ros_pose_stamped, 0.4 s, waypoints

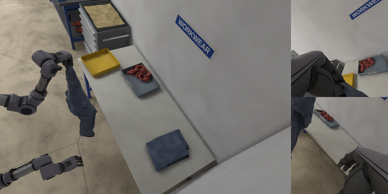R 410 -215 1107, 5 1 -100, 97 25 5, 83, tips 15 -2 124, 25 96 126, 5 96 125, -15 95 122, -38 95 107. L 610 252 1522, 24 12 -96, -80 -54 -26, 0, tips 13 -40 124, 21 -49 125, 5 -51 126, -11 -47 122, -28 -48 109. Base. Camera 506 -631 2415, 39 43 -81, 86 -48 16
right_pose: {position: {x: 0.4100, y: -0.2146, z: 1.1067}, orientation: {x: 0.611, y: 0.791, z: 0.020, w: 0.018}}
right_gripper: {position: 0.0829}
right_thumb: {thumb_x: 0.0152, thumb_y: -0.0019, thumb_z: 0.1242}
right_index: {index_x: 0.0250, index_y: 0.0960, index_z: 0.1255}
right_middle: {middle_x: 0.0050, middle_y: 0.0960, middle_z: 0.1254}
right_ring: {ring_x: -0.0151, ring_y: 0.0955, ring_z: 0.1220}
right_little: {little_x: -0.0381, little_y: 0.0946, little_z: 0.1069}
left_pose: {position: {x: 0.6100, y: 0.2516, z: 1.5215}, orientation: {x: -0.874, y: 0.466, z: -0.078, w: 0.110}}
left_gripper: {position: 0.0000}
left_thumb: {thumb_x: 0.0129, thumb_y: -0.0400, thumb_z: 0.1239}
left_index: {index_x: 0.0206, index_y: -0.0494, index_z: 0.1253}
left_middle: {middle_x: 0.0050, middle_y: -0.0509, middle_z: 0.1265}
left_ring: {ring_x: -0.0108, ring_y: -0.0473, ring_z: 0.1221}
left_little: {little_x: -0.0283, little_y: -0.0482, little_z: 0.1088}
base: {forward: 0.0000, left: 0.0000, turn_left: 0.000}

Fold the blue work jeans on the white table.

right_pose: {position: {x: 0.4105, y: -0.2144, z: 1.1068}, orientation: {x: 0.611, y: 0.791, z: 0.020, w: 0.018}}
right_gripper: {position: 0.0833}
right_thumb: {thumb_x: 0.0151, thumb_y: -0.0019, thumb_z: 0.1242}
right_index: {index_x: 0.0248, index_y: 0.0961, index_z: 0.1255}
right_middle: {middle_x: 0.0050, middle_y: 0.0958, middle_z: 0.1257}
right_ring: {ring_x: -0.0151, ring_y: 0.0956, ring_z: 0.1220}
right_little: {little_x: -0.0382, little_y: 0.0942, little_z: 0.1072}
left_pose: {position: {x: 0.6125, y: 0.2569, z: 1.4983}, orientation: {x: -0.893, y: 0.436, z: -0.050, w: 0.094}}
left_thumb: {thumb_x: 0.0201, thumb_y: -0.0749, thumb_z: 0.1051}
left_index: {index_x: 0.0186, index_y: -0.0280, index_z: 0.1145}
left_middle: {middle_x: 0.0050, middle_y: -0.0388, middle_z: 0.1196}
left_ring: {ring_x: -0.0113, ring_y: -0.0478, ring_z: 0.1218}
left_little: {little_x: -0.0287, little_y: -0.0489, little_z: 0.1097}
base: {forward: 0.0003, left: 0.0000, turn_left: 0.000}
